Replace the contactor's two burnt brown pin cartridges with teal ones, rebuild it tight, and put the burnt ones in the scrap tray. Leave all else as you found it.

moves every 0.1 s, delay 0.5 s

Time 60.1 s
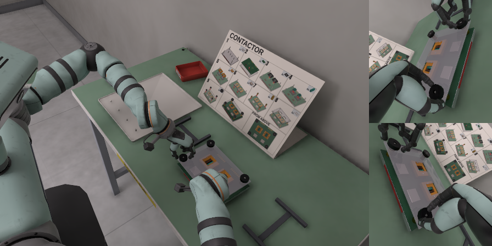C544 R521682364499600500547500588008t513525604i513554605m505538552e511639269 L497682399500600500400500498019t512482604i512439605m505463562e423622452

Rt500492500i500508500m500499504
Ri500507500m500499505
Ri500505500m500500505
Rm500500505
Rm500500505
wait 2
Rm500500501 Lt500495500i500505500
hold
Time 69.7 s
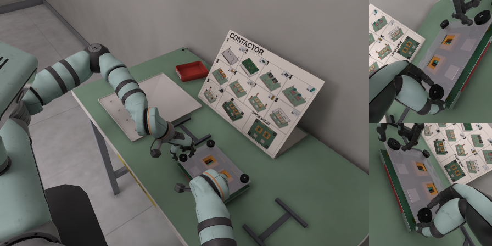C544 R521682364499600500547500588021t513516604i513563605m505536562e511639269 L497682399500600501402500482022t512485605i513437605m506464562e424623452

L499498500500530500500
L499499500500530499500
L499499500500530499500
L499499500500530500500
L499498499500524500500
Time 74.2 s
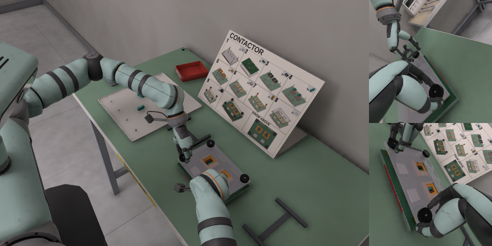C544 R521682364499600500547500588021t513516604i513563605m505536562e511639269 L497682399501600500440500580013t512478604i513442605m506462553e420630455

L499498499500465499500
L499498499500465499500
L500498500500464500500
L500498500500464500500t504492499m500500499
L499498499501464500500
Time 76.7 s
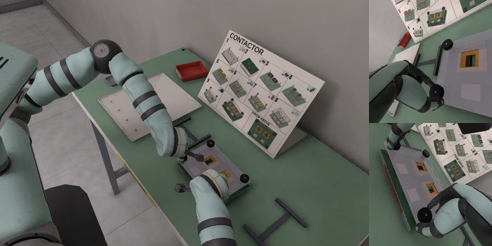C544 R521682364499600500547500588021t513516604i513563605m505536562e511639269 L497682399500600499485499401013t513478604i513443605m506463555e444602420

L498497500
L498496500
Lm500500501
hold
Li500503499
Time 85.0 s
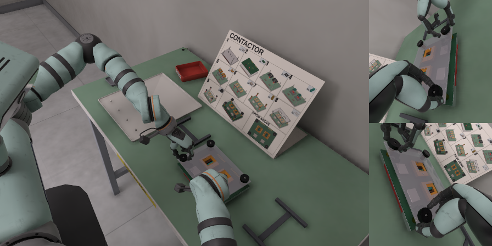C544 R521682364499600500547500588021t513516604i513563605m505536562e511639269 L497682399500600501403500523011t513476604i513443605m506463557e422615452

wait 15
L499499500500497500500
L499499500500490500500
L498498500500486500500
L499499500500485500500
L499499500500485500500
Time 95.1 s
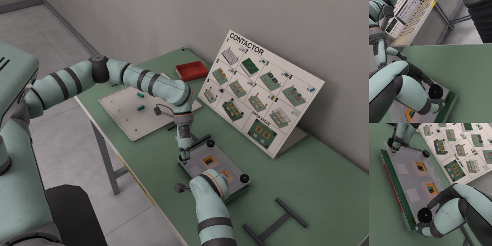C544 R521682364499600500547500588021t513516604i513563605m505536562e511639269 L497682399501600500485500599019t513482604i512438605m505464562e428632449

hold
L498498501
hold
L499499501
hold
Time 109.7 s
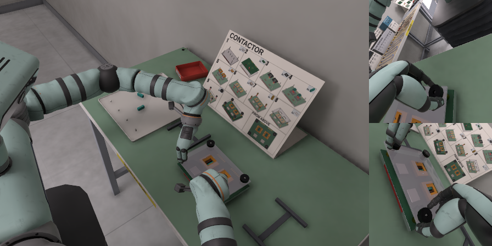C544 R521682364499600500547500588021t513516604i513563605m505536562e511639269 L497681399501600500524499597013t513479605i513443606m506463562e435635441

hold
Lm500500497
hold
hold
Lm500500498
hold
hold
Lm500499498
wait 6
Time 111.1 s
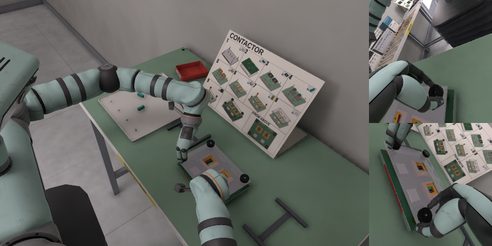C544 R521682364499600500547500588021t513516604i513563605m505536562e511639269 L497682399501600500524499597011t513477604i513444605m506463554e435635441

hold
L498498500500496500500
L498498500500482500500
L498498500500470499500
L498498501500465499500
L499498501500463500500
L499498500500462500500
L499498501499461499500
L499498500499464499500
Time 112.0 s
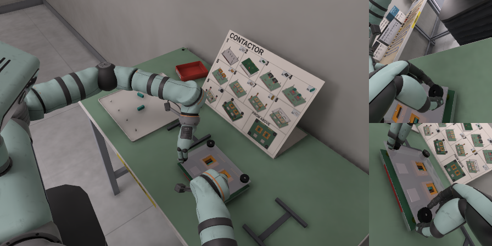C544 R521682364499600500547500588021t513516604i513563605m505536562e511639269 L497682399501600501505499600012t512477604i514444605m506462553e433635444

L499498500500466500500
L499498500500467500500
L498498500500467499500t504486496
L498498500500464500500
L499498500500462500500
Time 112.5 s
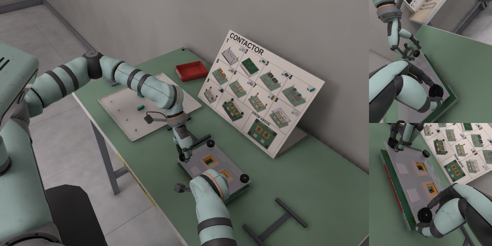C544 R521682364499600500547500588021t513516604i513563605m505536562e511639269 L497682399500600501434499575012t512477604i514444605m506462553e421629455

L499498499500461500500
L498498499500461500500
L499498499500461500500
L499498499501460500500
L499498499501461500500
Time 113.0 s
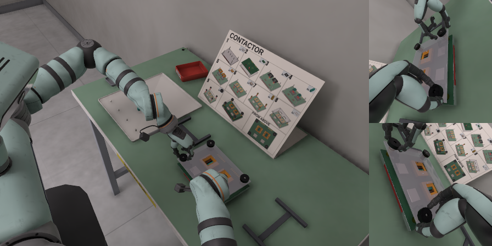C544 R521682364499600500547501588021t513516604i513563605m505536562e511639269 L497681399499600501401499517011t513477604i514444605m506462553e421620453

L499498499501461500500
L498498500501460501500
L499498500501461501500
L499498500501461501500
L498498500501467501500
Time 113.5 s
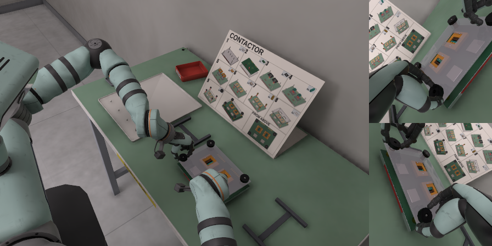C544 R521682364499600500547501588021t513516604i513563605m505536562e511639269 L497681399499600499412499452011t513477604i514444605m506462553e430616446

L499498500500482500500
hold
hold
hold
L499498500500500500500
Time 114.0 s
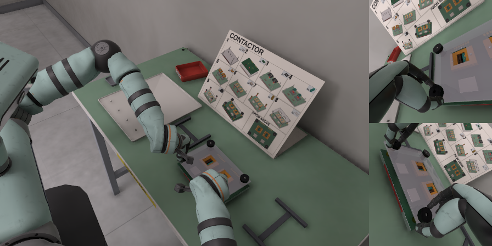C544 R521682363499600500547500588021t513516604i513563605m505536562e511639269 L497681399500600499467499406012t513477604i514444605m506462553e442607428

hold
hold
L498497500
hold
L499499500
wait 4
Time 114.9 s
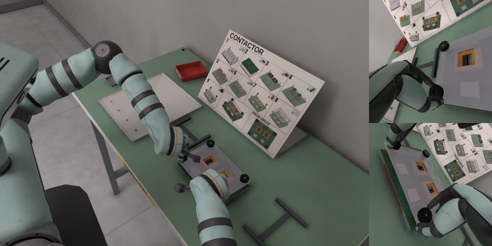C544 R521682364499600500547500588021t513516604i513563605m505536562e511639269 L497681399500600499476499403012t513477604i514444605m506462553e443605424

hold
hold
hold
hold
Lt501486496
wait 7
Lt501492498i501508498
Lt500499500i500501500
Lt500501500i500499500
Lt500501500i500499500
Lt500502500i500498500
Lt500503500i500498500
Li500498500
Lt500503500m500501503
Lm500501506
Lm500501506
Li500499500m499500505
Lm499500504
hold
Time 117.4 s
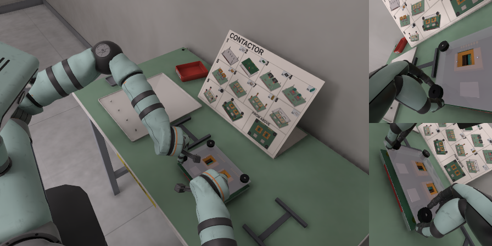C544 R521682363499600500547500588021t513516604i513563605m505536562e511639269 L497681399500600499476499403017t512481604i513440605m506462553e443605424

hold
Li499500500
hold
hold
L498499500500505500500
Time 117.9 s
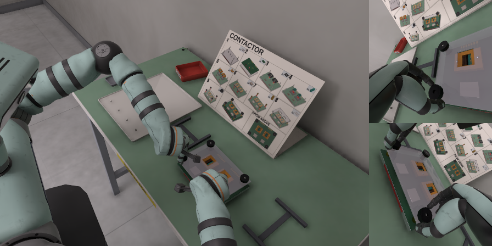C544 R521682364499600500547500588021t513516604i513563605m505536562e511639269 L497681399500600499476499403019t512482604i513439605m505463561e443605424

L498499501500517500500
L499498501500526500500
L498498501500529500500
L498499500500530499500
L499499500499530499500
L499499500499530500500
L498499500500530500500
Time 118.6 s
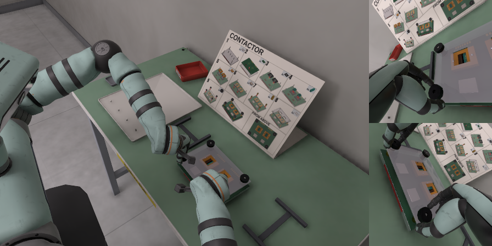C544 R521682363499600500547500588021t513516604i513563605m505536562e511639269 L497681399499600500460499408019t512482604i513438605m505464562e442606427

L498498500500530500500
L498498501499530500500
L499499501499530500500
L499499500499530500500
L499499500499530500500
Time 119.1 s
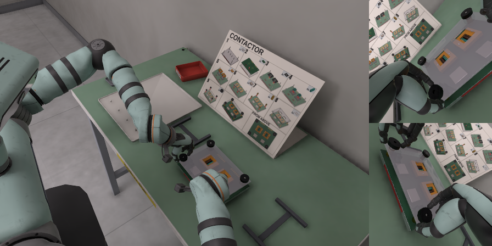C544 R521682364499600500547500588021t513516604i513563605m505536562e511639269 L497681399499600500416499445019t512482604i513438605m505464562e434613441

L499499501499530500500
L499499500499530500500
L500499500499530500500
L500498500499529500500
L500498500500529499500
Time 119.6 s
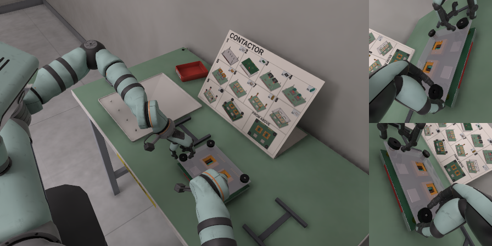C544 R521682364499600500547500588021t513516604i513563605m505536562e511639269 L497681399499600501400499506019t512482604i513438605m505464562e422621453

L499499500500529499500
L499499500500530500500
L498499499500531500500
L498499499500530500500
L499498500500530500500
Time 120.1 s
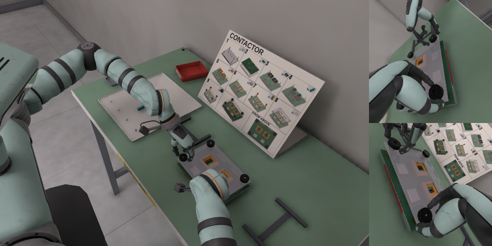C544 R521682364499600500547500588021t513516604i513563605m505536562e511639269 L497681399499600501416499555019t512482604i513438605m505464562e420623455

L499498500500530500500
L499499499500530500500
L499499499501530500500
L499498499501530500500
L499498499501526500500
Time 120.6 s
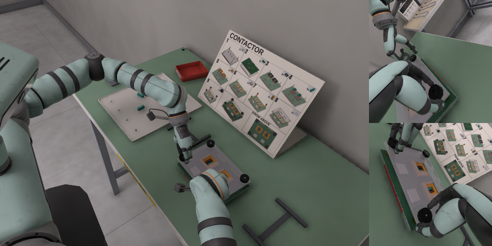C544 R521682364499600500547500588021t513516604i513563605m505536562e511639269 L497681399500600501465500594019t512482604i513438605m505464562e425633451

L498499500501514500500
L498499500501504500500
hold
hold
L498499501
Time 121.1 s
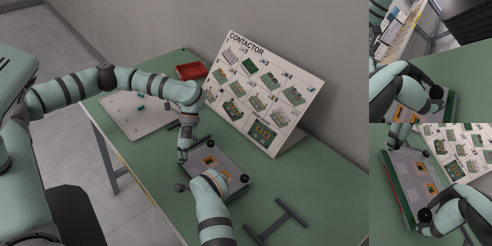C544 R521682364499600500547500588021t513516604i513563605m505536562e511639269 L497681398501600500520500598019t512482604i513438605m505464562e435636441

hold
hold
Lt500499500i500501500
Lt500495500i500505500
hold
L499498500t500496500i500505500
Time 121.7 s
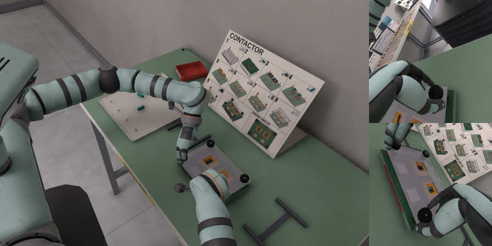C544 R521682364499600500547500588021t513516604i513563605m505536562e511639269 L497681399500600501524499597019t512482604i513438605m505464562e436635441

Lt500496500i500505500
Lt500499500i500502500
Lt501494498i501507498m500500499
Lt502489497i502512496m500500497
Lt502487496i502514496
Lm500500497
Lm500500497
Lt501487497
Lm500500497
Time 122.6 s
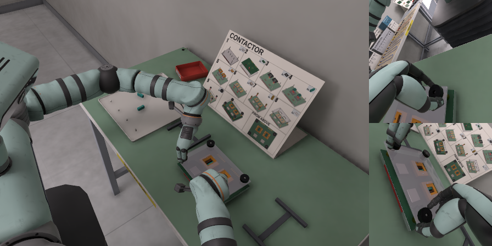C544 R521682364499600500547500588021t513516604i513563605m505536562e511639269 L497681399500600501524499597012t513478604i513444605m505464561e436635441

hold
hold
Lm500500498
hold
hold
Lm500499499
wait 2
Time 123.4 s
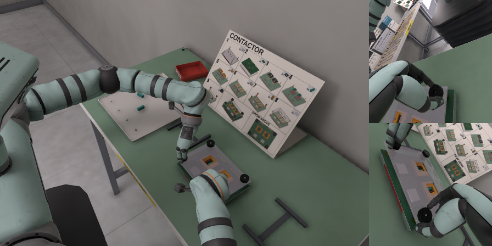C544 R521682364499600500547500588021t513516604i513563605m505536562e511639269 L497681399500600501524499597011t513477604i513444605m505463554e436635441

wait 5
L498498500500496500500
L498498500500482500500
L498499501500470500500
L498499501499465500500
L498498501499463499500
L498499501500462499500
L499499500500461500500
L499498500499463500500
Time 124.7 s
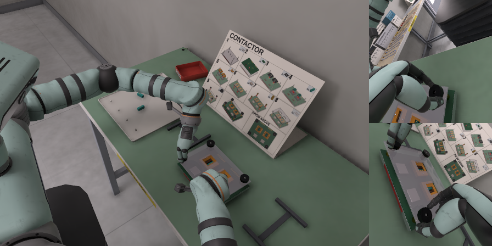C544 R521682364499600500547500588021t513516604i513563605m505536562e511639269 L497681399500600501512499599012t512477604i513444605m505462553e433636443

L498498500499466499500
L498499500500467500500
L498498500500466500500
L498498500500463500500
L499498500500461500500
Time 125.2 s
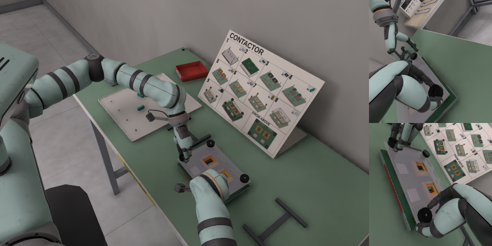C544 R521682364499600500547500588021t513516604i513563605m505536562e511639269 L497681399499600502444498583011t512477604i513444605m505462553e422632454

L499498500501461500500
L498498499501461500500
L499498499501461500500
L499498500501461500500t503488496
L499498500501461500500
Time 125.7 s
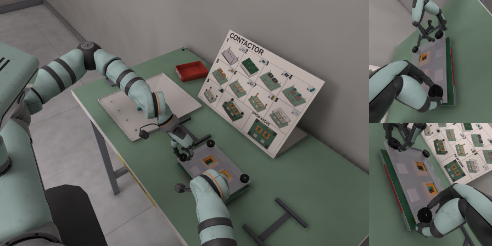C544 R521682364499600500547500588021t513516604i513563605m505536562e511639269 L497681399499600500405499530011t512477604i513444605m505462553e420622455

L499498499501461500500
L499498499501461500500
L498498500501461501500
L498498500501461501500
L499497500501468501500
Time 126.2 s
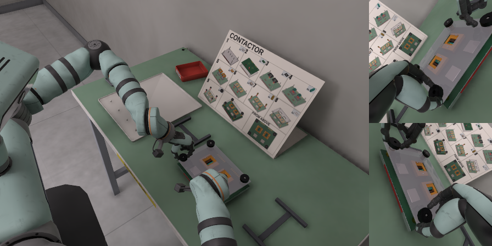C544 R521682364499600500547500588021t513516604i513563605m505536562e511639269 L497681399499600499413499451011t512477604i513444605m505462553e432615443

L499497500501484501500
hold
hold
L498498500500500500500
hold
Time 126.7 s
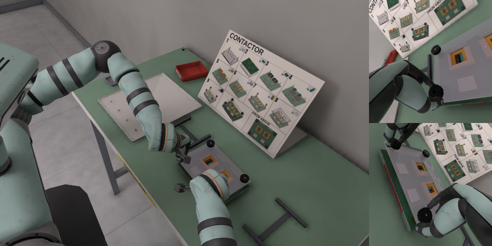C544 R521682363499600500547500588021t513516604i513563605m505536562e511639269 L497681399500600499468499405012t512477604i513444605m505462553e443607426

hold
hold
hold
hold
L498497500
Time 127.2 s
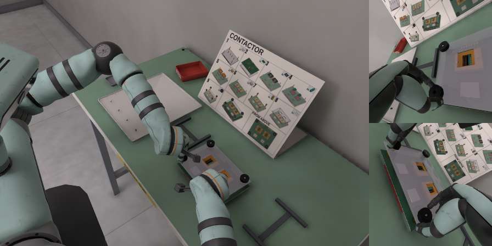C544 R521682364499600500547500588021t513516604i513563605m505536562e511639269 L497681399500600499476499403012t512477604i513444605m505462553e443606425

hold
L499496500
hold
L498498500
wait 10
L499498500
hold
hold
hold
L498499500
hold
hold
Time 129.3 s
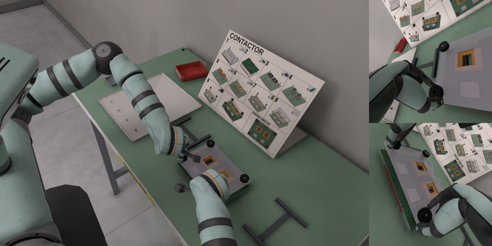C544 R521682364499600500547500588021t513516604i513563605m505536562e511639269 L497681399500600499476499403012t513477604i513444605m505462553e443606425

Lt501490498i501511497
Lt500496499i500504499
Lt500501500i500499500
Lt500501500i500499500
Lt500502500i500498500
Lt500502500i500498500
Lt500503500i500497500
hold
Lm500501504
Lt500502500m500500505
Lm500500506
Lm500500505
Lm500500504
Lm500500503
hold
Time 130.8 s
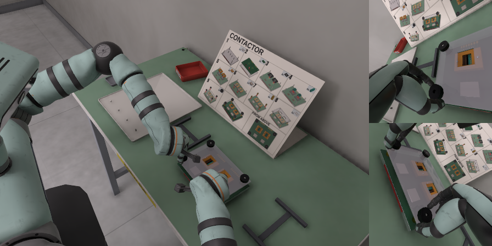C544 R521682364499600500547500588021t513516604i513563605m505536562e511639269 L497681399500600499476499403018t512482604i513439605m505463555e443606425

hold
hold
L499498501500506500500
L499498501500518500500
L498499500500527500500
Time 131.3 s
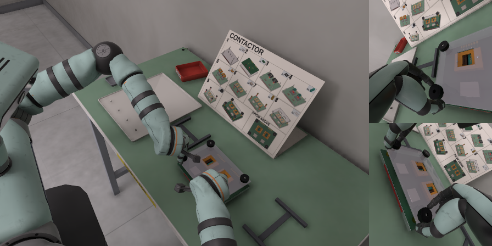C544 R521682364499600500547500588021t513516604i513563605m505536562e511639269 L497681399500600499476499403020t512483604i513438606m505463562e443606425

L498499501500530499500
L498499501500530499500
L499499500500530500500
L499499500499530500500
L498499500499530500500
L498499501500530500500
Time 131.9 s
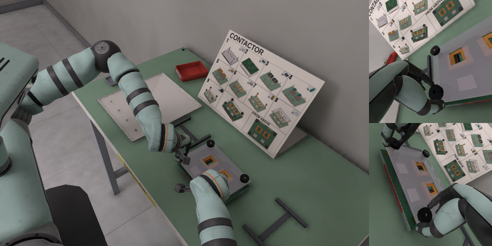C544 R521682363499600500547500588021t513516604i513563605m505536562e511639269 L497681399499600500448499415020t512483604i513438606m505463562e440609431

L499499501500530500500
L499498500499530500500
L499498500499530500500
L499499500499530500500
L498499500499530500500
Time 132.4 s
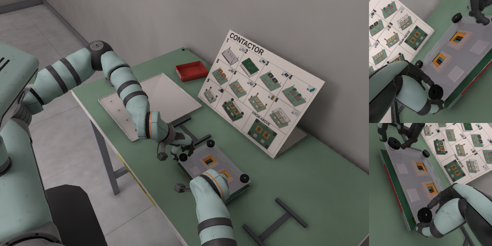C544 R521682364499600500547500588021t513516604i513563605m505536562e511639269 L497681399499600500407499463020t512483604i513438606m505463562e429618447

L499499500499529500500
L499499499499529500500
L499498500500530500500
L499498500500530500500
L499499500500529500500
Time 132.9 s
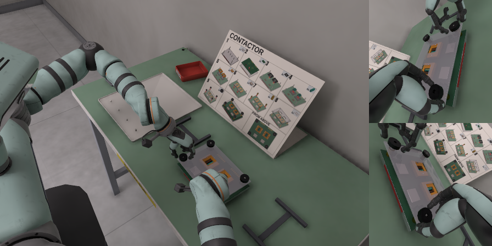C544 R521682364499600500547500588021t513516604i513563605m505536562e511639269 L497681399499600501401499514020t512483604i513438606m505463562e422622453

L499499500500529500500
L500499499500530500500
L499499499500531500500
L499499500500531500500
L499498500500530500500
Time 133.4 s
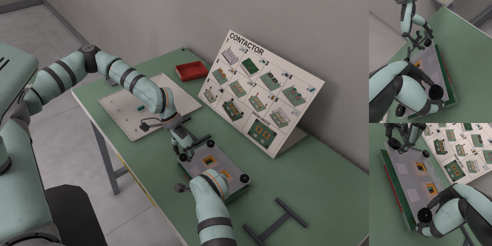C544 R521682364499600500547500588021t513516604i513563605m505536562e511639269 L497681399499600501424499565020t512483604i513438606m505463562e420626455

L498498499500530500500
L498499499500530500500
L499499500500530500500
L499498500501525500500
L499498499501513500500
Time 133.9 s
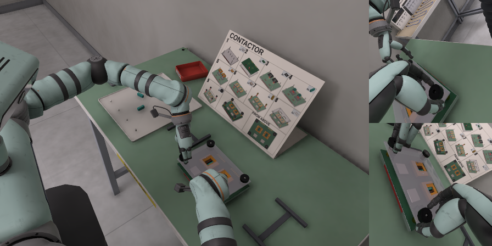C544 R521682364499600500547500588021t513516604i513563605m505536562e511639269 L497681399500600501478499598020t512483604i513438606m505463562e427635449

hold
hold
L498499501
hold
hold
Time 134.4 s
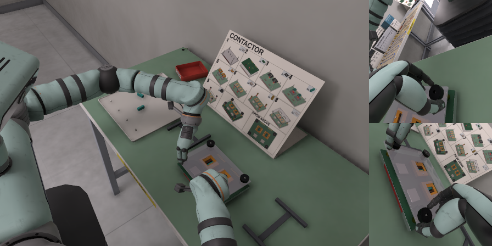C544 R521682364499600500547500588021t513516604i513563605m505536562e511639269 L497681398500600500523500597020t512483604i513438606m505463562e435636441

hold
Lt501496501i500505500
Li500506500
Lt501496500i500506500
Lt500495500i500506500
Lt500497500i500501500
Lt500495499i500506498
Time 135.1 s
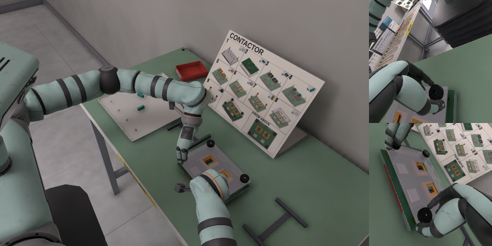C544 R521682364499600500547500588021t513516604i513563605m505536562e511639269 L497681399500600501524499597020t512483604i513438606m505463562e436636440

Lt501490497i502511496m500500498
Lt501486496i502515495m500500497
hold
Lm500500497
hold
Lm500500497
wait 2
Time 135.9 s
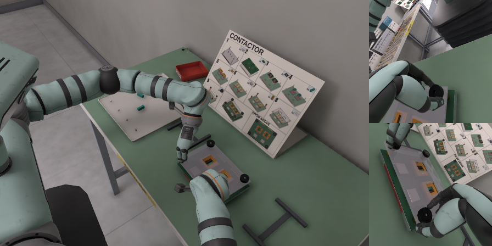C544 R521682364499600500547500588021t513516604i513563605m505536562e511639269 L497681398500600501524499597012t513478604i513445605m505463560e436636440

Lm500500498
hold
hold
Lm500500498
hold
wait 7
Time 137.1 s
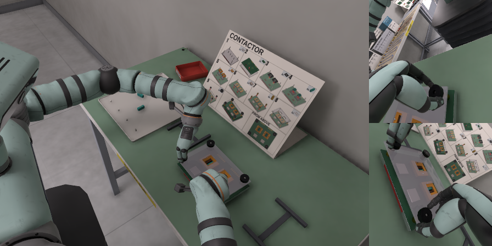C544 R521682364499600500547500588021t513516604i513563605m505536562e511639269 L497681398500600501524499597012t513478604i513445605m505463553e436636440

L498498500500495500500
L498498500500481500500
L499498501500470499500
L498498501500466499500
L498498501500466500500
L499498501499466500500
L499498501499466499500
L499498500500466499500
L499498500500466500500
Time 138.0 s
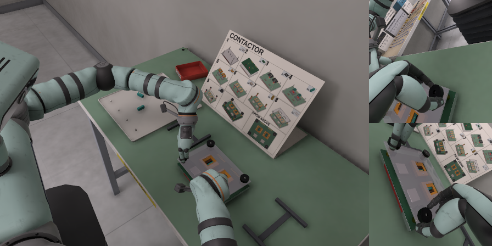C544 R521682364499600500547500588021t513516604i513563605m505536562e511639269 L497681398500600501492499600012t512478604i513445605m505463553e431636446

L499498500499465500500
L499498500499466500500
L498498500500466500500
L498498500500471499500
L499498500500485499500
